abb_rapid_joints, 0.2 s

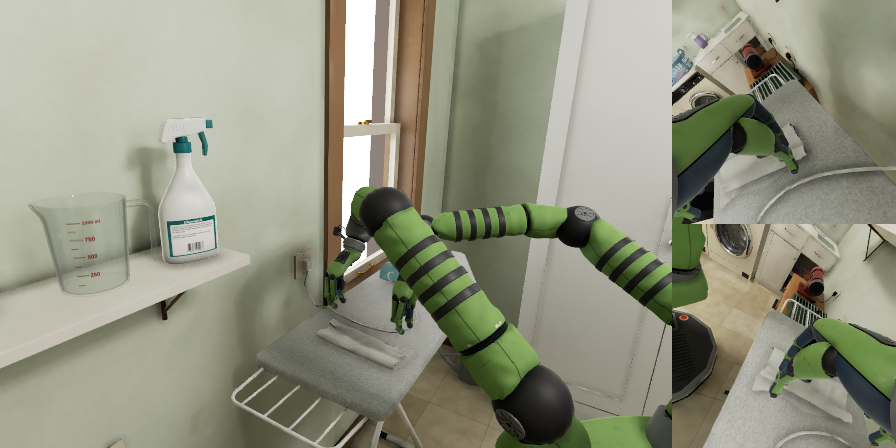R joints -23 67 47 70 -26 65 -63, 456 291 960, 5 -6 -100, -64 77 -8, 10, tips 16 23 147, 15 62 144, 6 33 82. L joints 20 35 24 82 -55 96 146, 621 427 961, 6 -7 -100, 64 -77 9, 10, tips 17 -23 147, 15 -62 144, 6 -34 81. Torso joints 406. Camera -413 670 1487, 94 -21 -27, -21 -98 1
T_ROB_R: MoveAbsJ [-22.6,66.7,47.4,70.1,-26.4,65.2,-62.7], vmax, fine, tool0;
T_ROB_R: g_MoveTo 9.6;
T_ROB_R: Set_thumb [16.4,23.2,146.6];
T_ROB_R: Set_index [15.1,62.3,143.9];
T_ROB_R: Set_middle [5.5,33.4,81.8];
T_ROB_L: MoveAbsJ [20.3,35.2,23.5,81.7,-54.7,95.6,145.7], vmax, fine, tool0;
T_ROB_L: g_MoveTo 9.7;
T_ROB_L: Set_thumb [16.7,-23.0,146.6];
T_ROB_L: Set_index [14.8,-61.8,143.6];
T_ROB_L: Set_middle [6.2,-33.6,80.6];
Set_torso [406.1];

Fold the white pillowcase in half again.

T_ROB_R: MoveAbsJ [-22.6,66.9,47.4,70.1,-26.3,65.2,-62.7], vmax, fine, tool0;
T_ROB_R: g_MoveTo 9.8;
T_ROB_R: Set_thumb [15.1,19.3,145.5];
T_ROB_R: Set_index [14.9,62.2,143.2];
T_ROB_R: Set_middle [6.5,33.4,81.8];
T_ROB_L: MoveAbsJ [20.2,35.3,23.4,81.7,-54.9,95.7,145.8], vmax, fine, tool0;
T_ROB_L: g_MoveTo 6.3;
T_ROB_L: Set_thumb [15.6,-19.8,145.1];
T_ROB_L: Set_index [14.7,-61.5,143.5];
T_ROB_L: Set_middle [6.3,-33.5,81.6];
